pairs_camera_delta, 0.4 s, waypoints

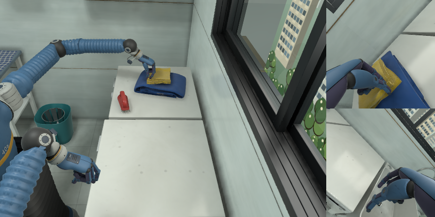R -281 255 916, -4 78 63, 100 1 6, 31, tips 16 8 144, 15 74 142, 6 34 79, -9 31 70. L -92 -205 1680, 5 78 62, -100 3 4, 0, tips 16 -28 144, 15 -49 143, 6 -35 80, -9 -32 70. Camera 996, 4 -78 -63

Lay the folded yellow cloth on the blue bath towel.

R: grip=-1 thumb thumb_x=-2 thumb_y=+0 thumb_z=+0 middle middle_x=+0 middle_y=+0 middle_z=+1 ring ring_x=+0 ring_y=+0 ring_z=+0 | L: position x=-1 y=+2 z=-7 thumb thumb_x=+0 thumb_y=-15 thumb_z=+0 index index_x=+3 index_y=+17 index_z=-7 middle middle_x=+1 middle_y=+1 middle_z=-1 ring ring_x=+0 ring_y=+0 ring_z=-1
